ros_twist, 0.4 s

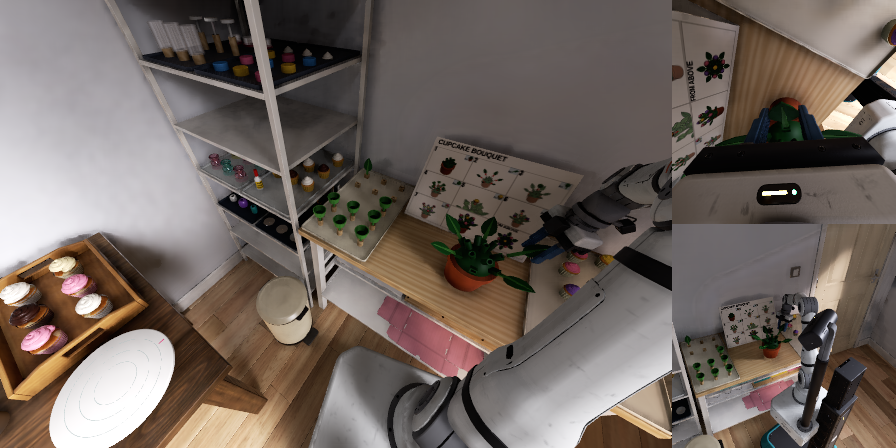R 506 -194 154, -7 23 -97, -97 -26 0, 41. Base. Camera -2 177 641, 64 23 -74, 34 -94 0

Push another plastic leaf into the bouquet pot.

twist: {linear: {x: -0.003, y: 0.017, z: -0.013}, angular: {x: 0.02, y: 0.01, z: 0.00}}
gripper: {position: 0.031}
cmd_vel: {linear: {x: 0.000, y: 0.000}, angular: {z: 0.000}}
